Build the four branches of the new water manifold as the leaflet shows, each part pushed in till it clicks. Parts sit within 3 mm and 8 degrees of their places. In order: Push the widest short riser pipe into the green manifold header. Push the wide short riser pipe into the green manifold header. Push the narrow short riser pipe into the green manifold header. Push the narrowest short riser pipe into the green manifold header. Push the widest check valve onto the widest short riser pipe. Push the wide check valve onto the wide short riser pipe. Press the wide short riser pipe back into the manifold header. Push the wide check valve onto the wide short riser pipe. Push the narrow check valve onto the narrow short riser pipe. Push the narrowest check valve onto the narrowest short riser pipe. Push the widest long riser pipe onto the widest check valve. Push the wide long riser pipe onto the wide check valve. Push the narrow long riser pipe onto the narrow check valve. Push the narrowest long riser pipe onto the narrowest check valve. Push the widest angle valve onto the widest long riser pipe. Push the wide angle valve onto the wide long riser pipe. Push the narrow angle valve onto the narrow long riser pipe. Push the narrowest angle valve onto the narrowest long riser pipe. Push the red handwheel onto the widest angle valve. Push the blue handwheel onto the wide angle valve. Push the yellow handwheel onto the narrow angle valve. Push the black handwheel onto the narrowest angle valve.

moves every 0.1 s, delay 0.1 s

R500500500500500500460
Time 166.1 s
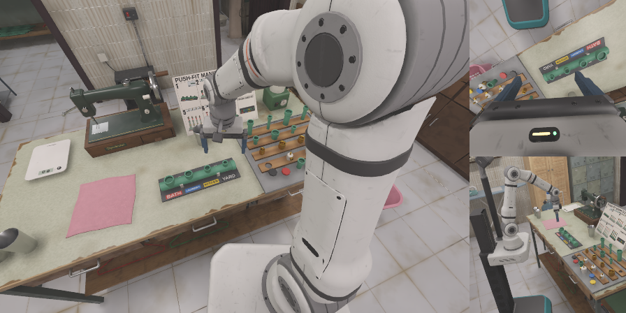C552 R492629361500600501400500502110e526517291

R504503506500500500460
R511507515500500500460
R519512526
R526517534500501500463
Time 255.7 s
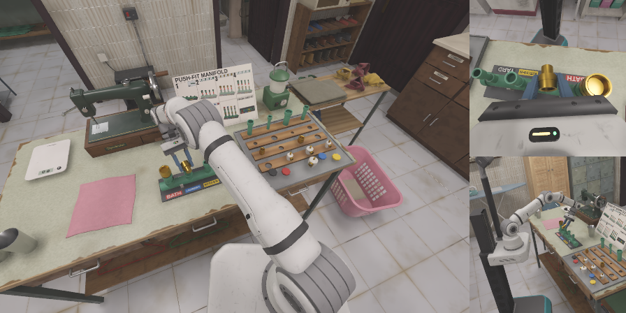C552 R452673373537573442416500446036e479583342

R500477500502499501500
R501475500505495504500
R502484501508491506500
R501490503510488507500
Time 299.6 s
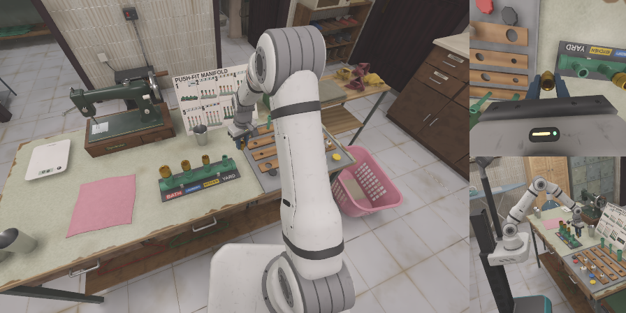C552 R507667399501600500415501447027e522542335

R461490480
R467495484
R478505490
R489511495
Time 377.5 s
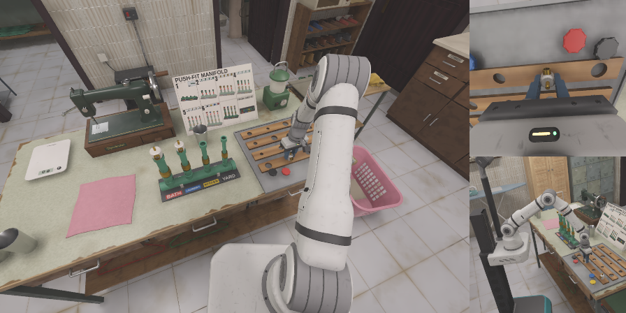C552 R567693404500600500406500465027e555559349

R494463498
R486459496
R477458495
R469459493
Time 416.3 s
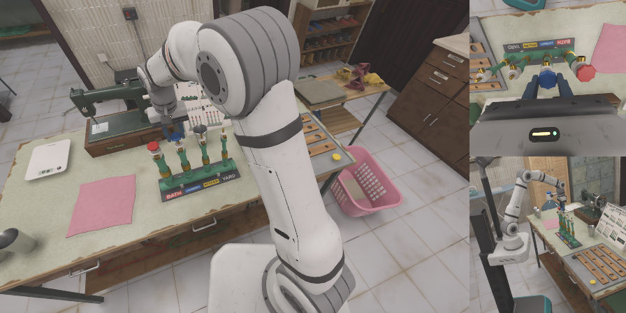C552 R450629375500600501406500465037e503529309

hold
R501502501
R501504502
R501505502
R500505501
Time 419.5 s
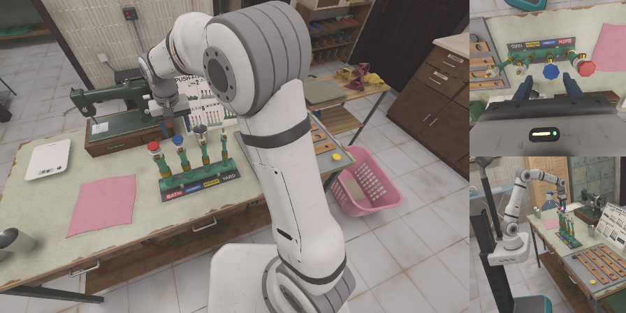C552 R454622376500600501406501466062e506527307

R551503509
R553509509
R553514509
R552516509
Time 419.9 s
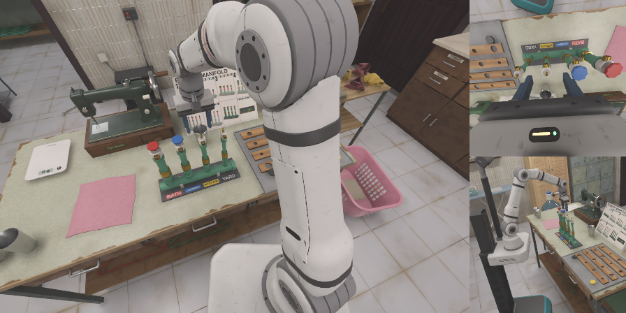C552 R473622380500600501406500465062e515524305

R552518509
R552519509
R552519509
R552519509
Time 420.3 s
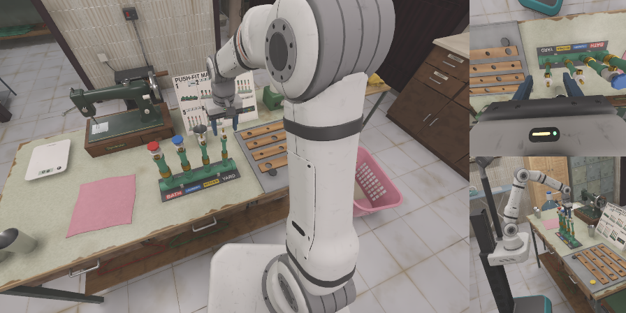C552 R495629383500600501406500465062e523523307

R551519510500499499500
R551520509
R551520509
R552519509
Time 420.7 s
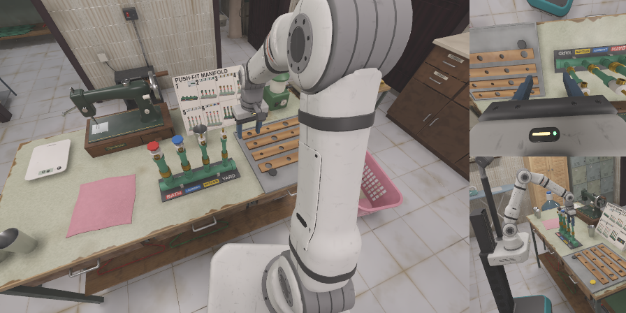C552 R517638387500600500406500465062e530524312

R552519509
R551519509
R551519510500500500500
R552519510
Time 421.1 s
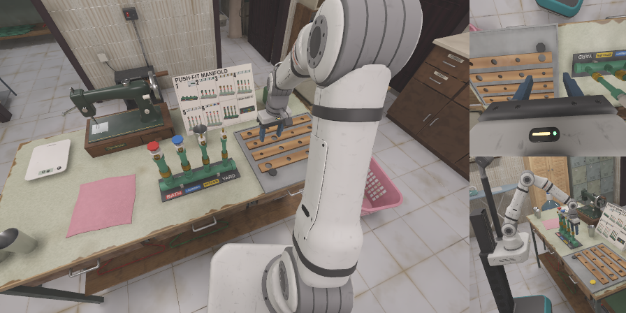C552 R538646391500600500407500464062e538527318

R552519509
R551519509
R551519509
R552519510
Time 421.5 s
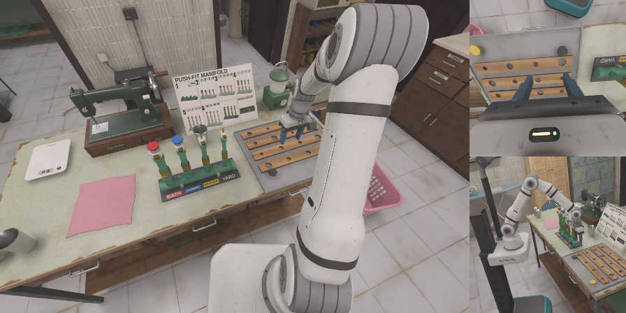C552 R560654394500600500407500465062e548533325

R552519510
R551519509
R551519509
R552519510
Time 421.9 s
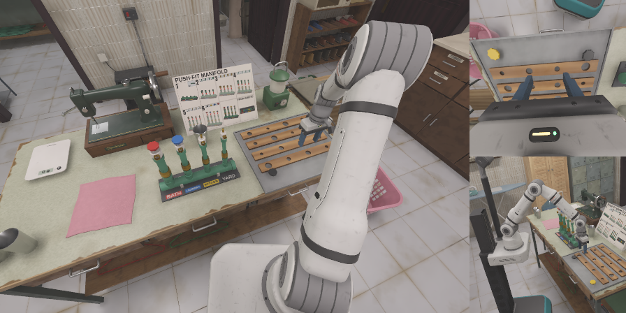C552 R581662398500600500407500465062e559540332

R552519510
R551520509
R551521509
R550522509
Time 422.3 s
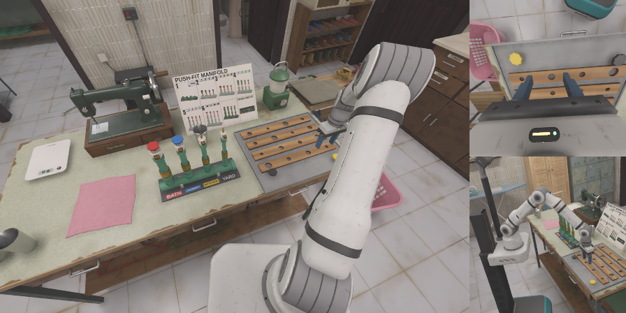C552 R603670402500600500407500465062e572551337

R546524509
R539525508
R526524505
R515521503
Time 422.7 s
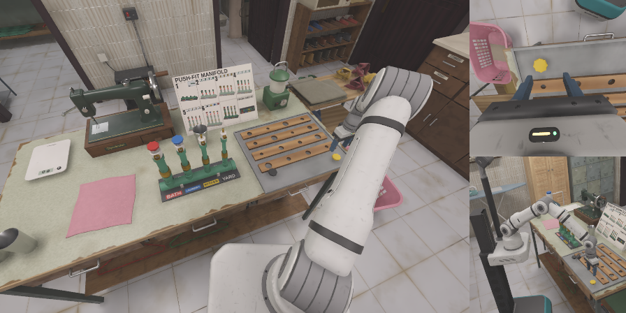C552 R622680405500600500406500465062e583564342

R505513501
hold
hold
R500499500
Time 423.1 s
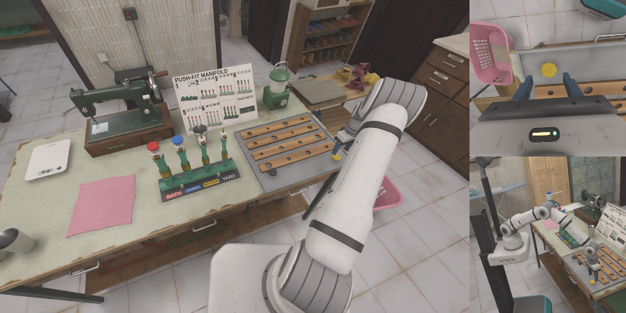C552 R626686406500600500407500465062e586570343

R500501500
R500508498
R499515497
R499519498
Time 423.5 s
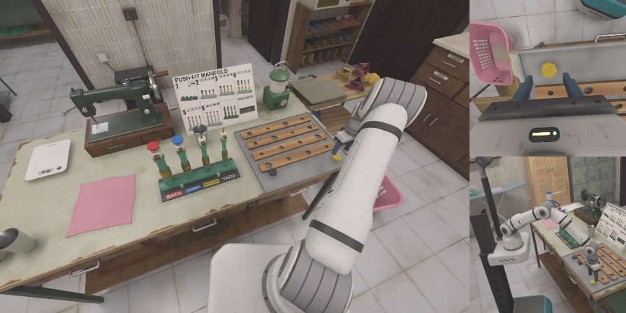C552 R626687405501600500407501465062e586570343

R500518500
R500518500
R500516500
R500510499
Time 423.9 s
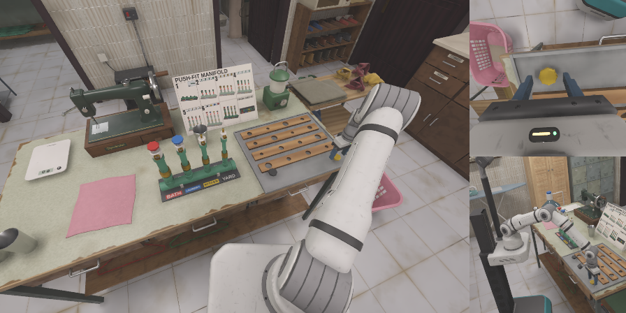C552 R626695405501600500407500465062e587575345

hold
hold
R500499500500500500465
hold
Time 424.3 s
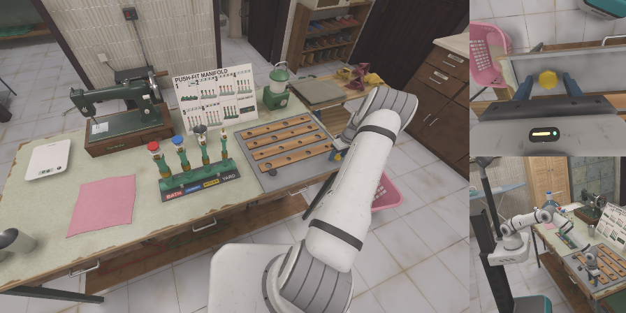C552 R626697405501600500407501465062e588577346

hold
hold
hold
hold
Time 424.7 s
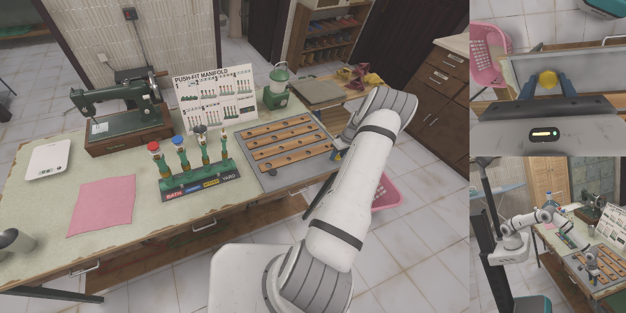C552 R626697405501600500407501465042e588577346

hold
hold
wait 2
R498488499500500501500
R494476499
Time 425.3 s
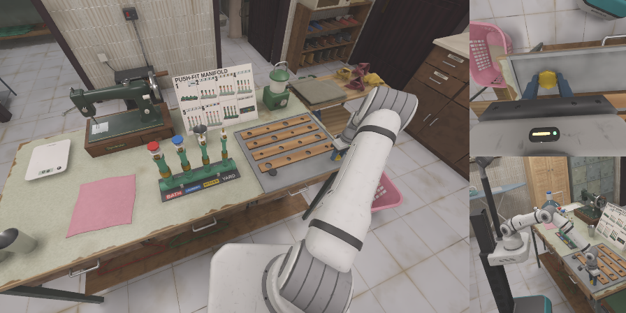C552 R626697405501600500407501465037e588577346

R481467497
R467466495499500500500
R457468494
R453471493
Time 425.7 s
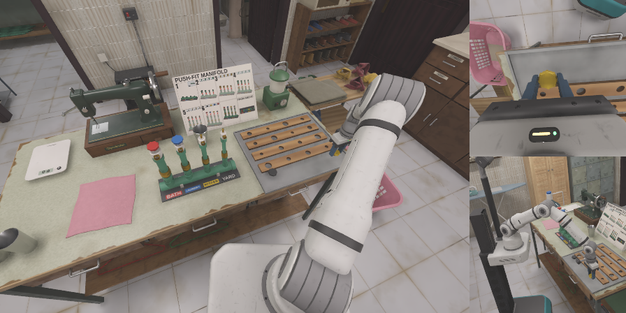C552 R618686404500600500406500465037e582566343

R451473492
R450474492
R449475492
R449475492
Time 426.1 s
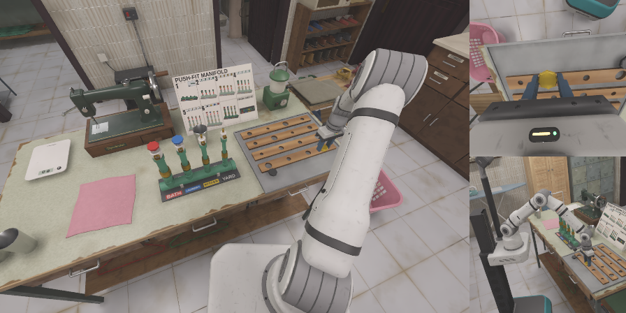C552 R598674401500600500406500465037e570552339

R449475492
R450475492
R450476492
R450476493
